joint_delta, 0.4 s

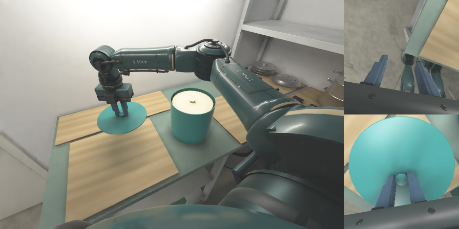R joints 94 25 -94 77 -86 88 -90, 542 -120 171, 1 0 -100, -62 -78 -1, 22. L joints 108 59 -90 108 -76 102 -130, 421 274 282, 0 0 -100, 0 -100 0, 50. Torso joints 373. Base. Head -35 42. Camera 98 -48 528, 61 -43 -67, -57 -82 0

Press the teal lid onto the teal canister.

R548637519571525557568478 L500500500500500500500500 B500500500
